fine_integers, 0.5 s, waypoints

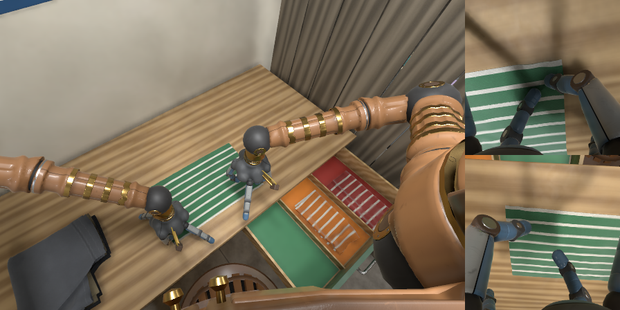R 472 -177 943, 6 3 -100, 34 94 5, 54, tips 0 -37 179, 146 0 158, 0 37 179, -146 0 157. L 388 130 838, -3 2 -100, -84 54 3, 15, tips 0 17 179, 146 0 157, 0 -17 178, -146 0 158. Base. Head -15 57. Camera 105 -19 1739, 52 -14 -84, -26 -97 0
47231,-17717,94307,5273,30362,588,5373,0,-3679,17912,14611,-11,15753,18,3654,17870,-14580,-2,15745,38825,12956,83847,14974,-27429,-458,1488,0,1745,17880,14623,4,15725,7,-1703,17803,-14589,-8,15755,0,0,0,-2613,9948

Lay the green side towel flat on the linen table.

47220,-17704,94322,5273,30359,585,5356,0,-3686,17911,14541,-12,15807,16,3641,17875,-14568,-2,15760,37746,13625,83625,14975,-27428,-451,4333,0,2905,17838,14649,4,15771,6,-3331,17836,-14598,-8,15767,1,0,3,-2616,9948
